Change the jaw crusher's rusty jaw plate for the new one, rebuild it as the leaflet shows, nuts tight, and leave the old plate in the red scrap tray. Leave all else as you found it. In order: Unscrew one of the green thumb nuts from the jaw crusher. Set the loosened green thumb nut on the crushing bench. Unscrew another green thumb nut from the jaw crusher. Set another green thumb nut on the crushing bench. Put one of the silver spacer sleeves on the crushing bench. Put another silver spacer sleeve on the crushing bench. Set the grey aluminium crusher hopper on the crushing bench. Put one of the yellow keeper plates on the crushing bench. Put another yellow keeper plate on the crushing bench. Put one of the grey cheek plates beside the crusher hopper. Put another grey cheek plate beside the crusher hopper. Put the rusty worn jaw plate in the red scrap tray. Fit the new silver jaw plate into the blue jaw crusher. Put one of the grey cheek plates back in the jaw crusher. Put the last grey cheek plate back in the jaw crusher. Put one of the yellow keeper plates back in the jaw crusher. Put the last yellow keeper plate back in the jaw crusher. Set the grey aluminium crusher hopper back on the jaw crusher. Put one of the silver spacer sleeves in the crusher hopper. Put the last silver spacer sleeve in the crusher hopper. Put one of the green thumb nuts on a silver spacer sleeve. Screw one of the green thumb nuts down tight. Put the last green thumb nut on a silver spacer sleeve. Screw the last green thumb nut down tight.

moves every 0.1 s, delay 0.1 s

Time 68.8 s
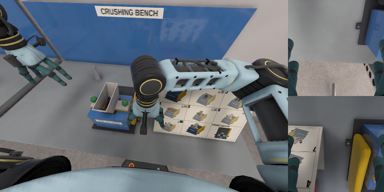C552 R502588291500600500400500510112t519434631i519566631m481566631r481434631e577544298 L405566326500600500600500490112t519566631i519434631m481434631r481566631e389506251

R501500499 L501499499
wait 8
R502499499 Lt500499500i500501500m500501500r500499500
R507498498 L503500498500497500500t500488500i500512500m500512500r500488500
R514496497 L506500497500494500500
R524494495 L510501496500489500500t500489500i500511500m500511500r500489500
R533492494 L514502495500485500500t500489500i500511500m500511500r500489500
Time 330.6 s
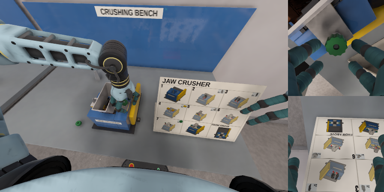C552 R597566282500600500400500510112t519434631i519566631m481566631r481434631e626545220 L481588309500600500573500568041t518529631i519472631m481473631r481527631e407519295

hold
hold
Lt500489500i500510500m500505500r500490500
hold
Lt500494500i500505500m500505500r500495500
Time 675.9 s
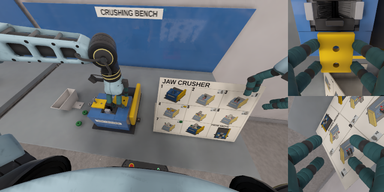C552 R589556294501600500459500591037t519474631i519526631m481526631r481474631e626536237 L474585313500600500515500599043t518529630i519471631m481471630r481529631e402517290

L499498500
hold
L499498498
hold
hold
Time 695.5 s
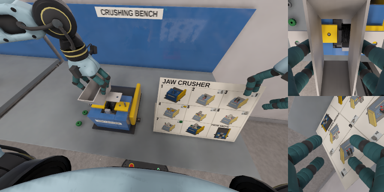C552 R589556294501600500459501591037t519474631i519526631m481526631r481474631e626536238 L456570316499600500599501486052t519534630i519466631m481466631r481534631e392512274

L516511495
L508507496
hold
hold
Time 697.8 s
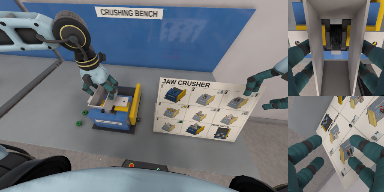C552 R589556294501600500459500591037t519474631i519526631m481526631r481474631e626536237 L460575315500600500599500486052t519534630i519466631m481466631r481534631e394512276

L500503499
L500503499
L500504498
L500504498
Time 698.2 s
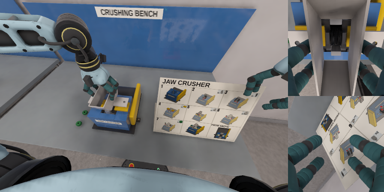C552 R589556294501600500459500591037t519474631i519526631m481526631r481474631e626536237 L460576315500600500599500486052t519534630i519466631m481466631r481534631e394512277

L499504498
L499504499
L499504499
L499505499
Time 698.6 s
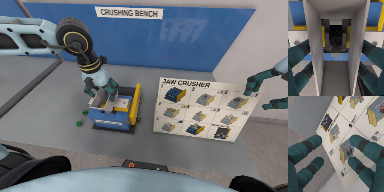C552 R589556294501600500459500591037t519474631i519526631m481526631r481474631e626536237 L460578315500600500599500486052t519534630i519466631m481466631r481534631e394513277

L499504499
L499504498t500482497e499504503
L499503498
L500504498
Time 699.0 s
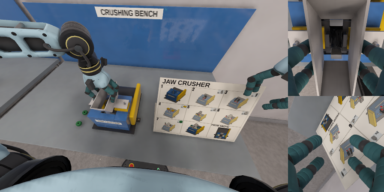C552 R589556294501600500459500591037t519474631i519526631m481526631r481474631e626536237 L460580314500600500599500486052t519534630i519466631m481466631r481534631e394514278

L500504499
L500504499
L500499499
hold
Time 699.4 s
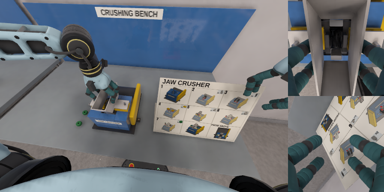C552 R589556294501600500459500591037t519474631i519526631m481526631r481474631e626536238 L460581315500600500599500486052t519534631i519466631m481466631r481534631e394514278

hold
hold
hold
hold
hold
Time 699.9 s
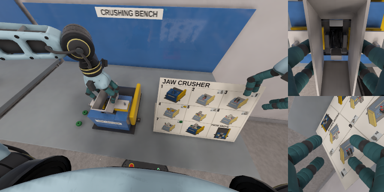C552 R589556294501600500459500591037t519474631i519526631m481526631r481474631e626536237 L460581314500600500599500486052t519534631i519466631m481466631r481534631e394514278

hold
L499498499
hold
L499499499
L500500499
L500501499
L500502499
L499503499
L499504499
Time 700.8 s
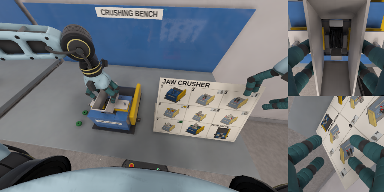C552 R589556294501600500459500591037t519474631i519526631m481526631r481474631e626536238 L460581315501600500599499486052t519534631i519466631m481466631r481534631e393514278

L500499499500500500500
L500498499
hold
hold
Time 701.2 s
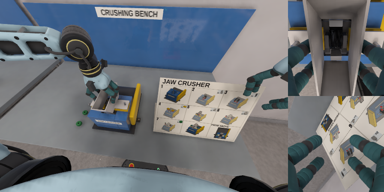C552 R589556294501600500459500591037t519474631i519526631m481526631r481474631e626536237 L460581315502600500599498486052t519534631i519466631m481466631r481534631e393514278

hold
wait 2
L499499499500500501500
L499499500
L498499500
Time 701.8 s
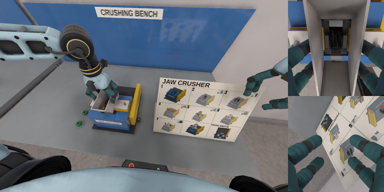C552 R589556294501600500459500591037t519474631i519526631m481526631r481474631e626536237 L460581315501600500599499486052t519534631i519466631m481466631r481534631e393514278

hold
L499500499
hold
L500501498
L499502499
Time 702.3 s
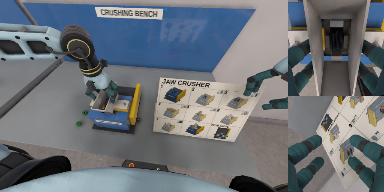C552 R589556294501600500459500591037t519474631i519526631m481526631r481474631e626536237 L460582315500600500599500486052t519534631i519466631m481466631r481534631e394514278

L499502499
L499502499
L500502499
L500503499
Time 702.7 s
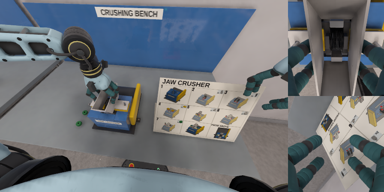C552 R589556294501600500459500591037t519474631i519526631m481526631r481474631e626536237 L460583315500600500599500486052t519534631i519466631m481466631r481534631e394514278

L500503499
L500503498
L500502498
L500502498
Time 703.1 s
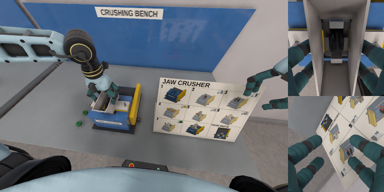C552 R589556294501600500459500591037t519474631i519526631m481526631r481474631e626536237 L460584315500600500599500486052t519534631i519466631m481466631r481534631e394514279

L499503499
L499504499
L499499499
hold
hold
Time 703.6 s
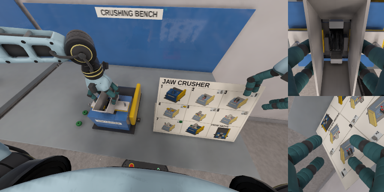C552 R589556294501600500459500591037t519474631i519526631m481526631r481474631e626536238 L460584315500600500599500486052t519534631i519466631m481466631r481534631e394514279

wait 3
L500500499t500486498i500528494m500528494r500472494
Lt500496502i500515499m500515499r500484499
Lt500512504i500492504m500492504r500507504
Lt500524501i500473501m500473501r500525501
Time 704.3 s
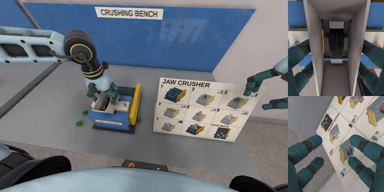C552 R589556294501600500459500591037t519474631i519526631m481526631r481474631e626536238 L460584315500600500599500486054t519535632i519466632m481466632r481535632e394514279

Lt500528499m500473500r500530499
Li500479498r500525497
Lt500511498i500486497m500487497
Lt500504499i500492498
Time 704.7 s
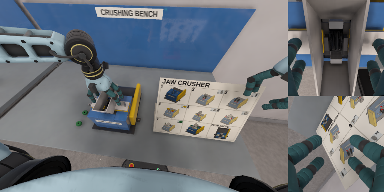C552 R589556294501600500459500591037t519474631i519526631m481526631r481474631e626536237 L460584315500600500599500486107t519563632i519440633m481440633r481562632e394514279

hold
L499497499
L499493499
L499487498m500499500
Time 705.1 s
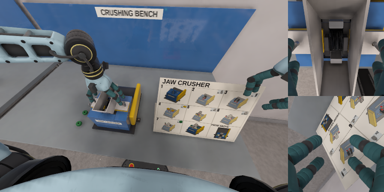C552 R589556294501600500459500591037t519474631i519526631m481526631r481474631e626536237 L460584315500600500599500486112t519566631i519434631m481435631r481565631e394514278

L499481498
L498477499500499500500
L494474501500497500500
L490476502500494500500
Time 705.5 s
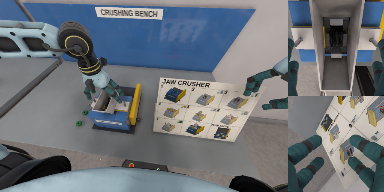C552 R589556294501600500459500591037t519474631i519526631m481526631r481474631e626536238 L459577315500600500599500486112t519566631i519434631m481434631r481565631e393513276

L487479502500492500500
L487484502500492500500
L489488502500494500500
L493492501
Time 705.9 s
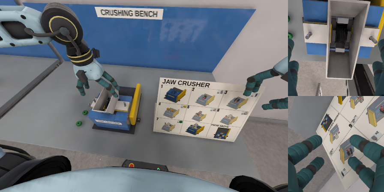C552 R589556294501600500459500591037t519474631i519526631m481526631r481474631e626536238 L456571316501600500600499495112t519566631i519434631m481434631r481565631e391513273

L496496500
hold
hold
hold
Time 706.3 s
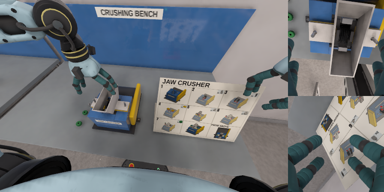C552 R589556294501600500459500591037t519474631i519526631m481526631r481474631e626536238 L454569316501600500600499497112t519566631i519434631m481434631r481565631e391513273

L495500501501497500500t500488500i500511500m500512500r500489500
L490501503501494500500i500512500
L482502506500489500500t500490499m500511499r500489499
L476502508500485500500t500491499i500510499m500510499r500490499
L471503510500482501500t500489499i500510499m500511499r500490499
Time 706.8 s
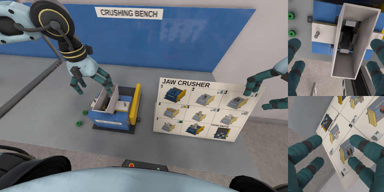C552 R589556294501600500459500591037t519474631i519526631m481526631r481474631e626536238 L451570318501600500600499505092t519554631i519446632m481446631r481554631e389515271

L470504511500481501500t500488494i500511497m500512495r500488495e488515493
L469504511500480501500t500487487i500511489m500513488r500487488
L469505511500479500500t500484483i500516484m500517483r500482483
L469505511500479500500t500487486i500515484m500514485r500486485
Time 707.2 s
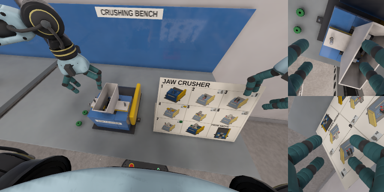C552 R589556294501600500459500591037t519474631i519526631m481526631r481474631e626536238 L441571322501600500596499527062t519537623i519459626m481461625r481539625e385520268

L470506510500479501500t500490490i500512487m500511488r500489488
L471508511500479501500t500497496i500508491m500507492r500493492
L472510511501479501500t500498497i500503496m500502497r500498497
L472513511501479501500t500499499i500502498m500502498r500498498
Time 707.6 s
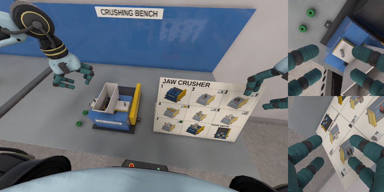C552 R589556294501600500459500591037t519474631i519526631m481526631r481474631e626536238 L431573326501600500587499549036t519526611i519474611m481475610r481525610e382524266

L473515511501480501500t500498499i500502499m500502499r500498499
L474517511500480501500t500494497i500508496m500508496r500492496
L476519510500479501500t500498499i500503499m500503499r500497499
L478522510500479501500t500501500i500499500m500499500r500501500
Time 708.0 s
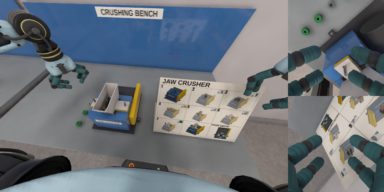C552 R589556294501600500459500591037t519474631i519526631m481526631r481474631e626536238 L422578330500600500573499568028t519522608i519478608m481479608r481521608e380527266

L481524509500479500500
L481526509501479501500m500497501r500503501
L481528509501480500500
L480529509501480501500
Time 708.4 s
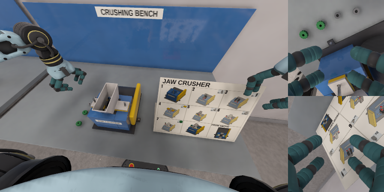C552 R589556294501600500459500591037t519474631i519526631m481526631r481474631e626536238 L416587333500600500554500584032t519524609i519476609m481476609r481524609e380530266

L481529509500479500500
L482530508500479501500e499508505
L484531507501480500500
L485536506501483501500
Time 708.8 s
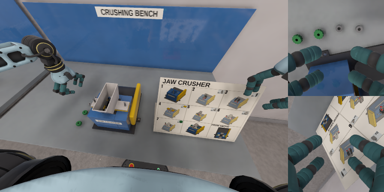C552 R589556294501600500459500591037t519474631i519526631m481526631r481474631e626536237 L409597337500600500532500595032t519524609i519476609m481476609r481524609e379533267

L487540506501487500500
L490545504501492500500
L494548501501495500500
L497546500501496500500
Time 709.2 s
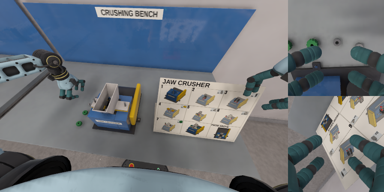C552 R589556294501600500459500591037t519474631i519526631m481526631r481474631e626536237 L405611339500600500518500598032t519524609i519476609m481476609r481524609e380535270

L499541499
L501532499501498500500
L502523499
L502512499501499500500
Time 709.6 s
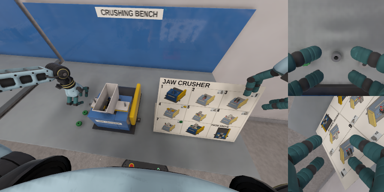C552 R589556294501600500459500591037t519474631i519526631m481526631r481474631e626536237 L405625339500600500515500599033t519524609i519476609m481476609r481524609e382536275

hold
L500501499
hold
hold
